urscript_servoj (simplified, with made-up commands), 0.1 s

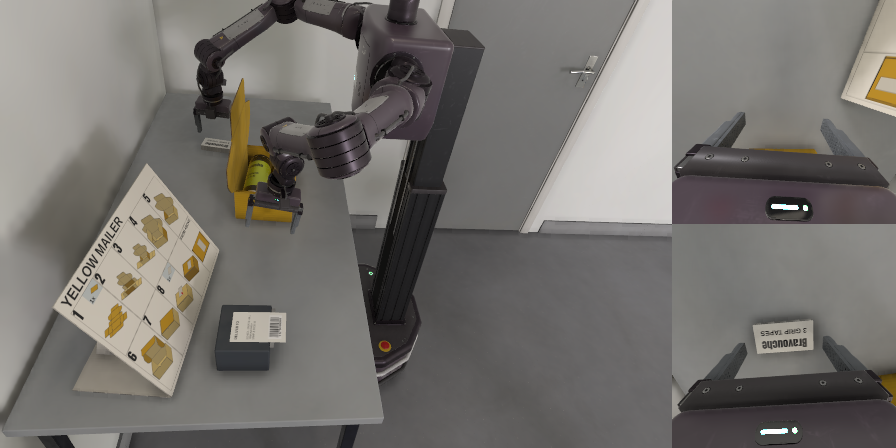R joints 95 33 -125 71 -65 9 50, 561 -292 70, -2 -11 -99, -99 17 0, 110. L joints 97 60 -125 129 -60 -24 64, 358 221 83, 17 0 -99, 99 0 17, 110. Torso joints 775. Base. Camera 341 1112 855, -13 -75 -64, -99 8 11
right: servoj([1.6500, 0.5684, -2.1772, 1.2375, -1.1375, 0.1628, 0.8643])
right: rq_move(0)
left: servoj([1.6895, 1.0397, -2.1748, 2.2600, -1.0516, -0.4191, 1.1148])
left: rq_move(1)
set_torso([0.775])
set_base([0.000, 0.000, 0.0000])

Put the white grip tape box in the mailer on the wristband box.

right: servoj([1.6208, 0.5595, -2.1792, 1.2154, -1.1171, 0.1560, 0.8596])
left: servoj([1.6895, 1.0409, -2.1748, 2.2599, -1.0503, -0.4183, 1.1128])
set_base([0.000, 0.000, -0.0001])
